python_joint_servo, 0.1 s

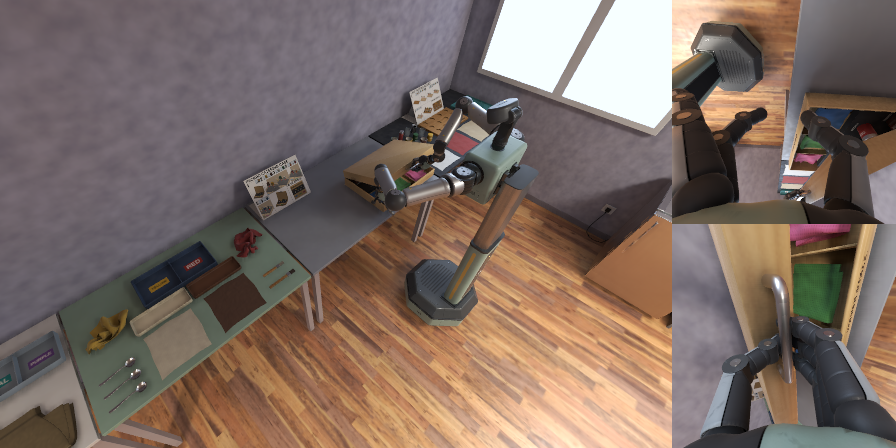R joints 103 13 -128 121 -66 -47 18, 540 -80 248, 68 0 -74, -74 1 -68, 0, tips 0 -4 143, 23 1 146, 0 7 148, -23 1 146. L joints 84 71 -95 112 -71 4 -50, 449 326 234, 0 -24 -97, 100 -1 0, 39, tips 0 29 145, 23 -99 132, 0 -27 147, -23 -103 129. Torso joints 892. Base. Camera -358 1442 1618, 49 -43 -76, -67 -74 -1
right.servo_j([1.798, 0.221, -2.230, 2.107, -1.144, -0.826, 0.314])
right.gripper.move(0.000)
right.move_thumb(0.000, -0.004, 0.143)
right.move_index(0.023, 0.001, 0.146)
right.move_middle(0.000, 0.007, 0.148)
right.move_ring(-0.023, 0.001, 0.146)
left.servo_j([1.465, 1.246, -1.666, 1.960, -1.240, 0.078, -0.874])
left.gripper.move(0.039)
left.move_thumb(0.000, 0.029, 0.145)
left.move_index(0.023, -0.099, 0.132)
left.move_middle(0.000, -0.027, 0.147)
left.move_ring(-0.023, -0.103, 0.129)
torso.move(0.892)
base.move(0.000, 0.000, 0.000)

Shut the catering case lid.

right.servo_j([1.726, 0.206, -2.235, 2.104, -1.174, -0.882, 0.344])
right.move_thumb(0.000, 0.012, 0.134)
right.move_index(0.023, -0.008, 0.141)
right.move_middle(0.000, -0.009, 0.141)
right.move_ring(-0.023, -0.007, 0.142)
left.servo_j([1.467, 1.251, -1.665, 1.966, -1.241, 0.079, -0.874])
left.move_index(0.023, -0.103, 0.128)
left.move_middle(0.000, -0.028, 0.147)
